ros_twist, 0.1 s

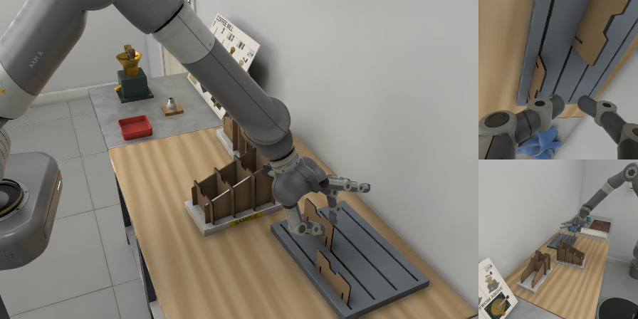R 710 -30 144, 44 -13 -89, 80 50 32, 16, tips 0 -5 171, 30 126 155, 0 35 178, -30 126 156. Camera 415 -767 825, 13 83 -55, 99 -16 -1

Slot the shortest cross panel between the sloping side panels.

twist: {linear: {x: 0.013, y: -0.177, z: -0.080}, angular: {x: -0.05, y: 0.02, z: -0.51}}
gripper: {position: 0.016}
thumb: {thumb_x: 0.000, thumb_y: 0.000, thumb_z: 0.000}
index: {index_x: 0.000, index_y: 0.000, index_z: 0.000}
middle: {middle_x: 0.000, middle_y: 0.000, middle_z: 0.000}
ring: {ring_x: 0.000, ring_y: 0.000, ring_z: 0.000}
